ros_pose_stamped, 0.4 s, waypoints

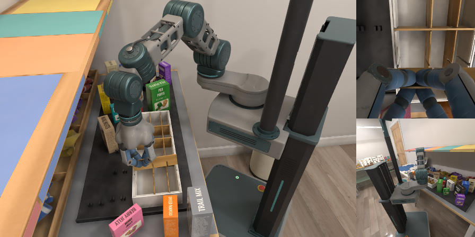R 221 485 130, -6 -4 -100, -99 10 5, 4, tips 0 -11 156, 12 0 156, 0 11 157, -12 0 157. Base. Camera -158 868 704, 42 -66 -62, -85 -53 -1
pose: {position: {x: 0.2208, y: 0.4851, z: 0.1299}, orientation: {x: 0.672, y: -0.740, z: -0.003, w: 0.035}}
gripper: {position: 0.0038}
thumb: {thumb_x: 0.0000, thumb_y: -0.0113, thumb_z: 0.1563}
index: {index_x: 0.0117, index_y: 0.0000, index_z: 0.1564}
middle: {middle_x: 0.0000, middle_y: 0.0115, middle_z: 0.1567}
ring: {ring_x: -0.0115, ring_y: 0.0000, ring_z: 0.1570}
base: {forward: 0.0000, left: 0.0000, turn_left: 0.000}

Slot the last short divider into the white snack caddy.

pose: {position: {x: 0.2215, y: 0.4849, z: 0.1251}, orientation: {x: 0.668, y: -0.743, z: -0.034, w: 0.034}}
gripper: {position: 0.0000}
thumb: {thumb_x: 0.0000, thumb_y: 0.0008, thumb_z: 0.1498}
index: {index_x: -0.0063, index_y: 0.0000, index_z: 0.1453}
middle: {middle_x: 0.0000, middle_y: -0.0066, middle_z: 0.1455}
ring: {ring_x: 0.0082, ring_y: 0.0000, ring_z: 0.1445}
base: {forward: -0.0001, left: 0.0000, turn_left: 0.000}
